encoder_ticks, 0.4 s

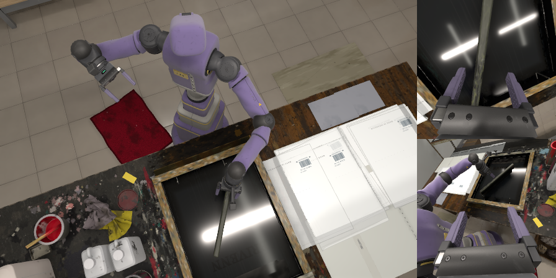R joints 79 54 -20 111 -61 83 5, 318 -107 462, 25 87 -43, 91 -36 -20, 68. L joints 58 60 -47 81 -114 76 27, 448 340 154, 37 1 -93, 23 -97 8, 68. Torso joints 377. Camera 614 333 1325, -28 -13 -95, -41 91 0
2950,2663,1817,3312,1354,2988,2106,68,2706,2736,1517,2970,749,2917,2356,68,377

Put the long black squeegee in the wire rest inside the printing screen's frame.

2947,2664,1818,3314,1354,2987,2105,68,2699,2718,1524,2961,702,2944,2332,68,378
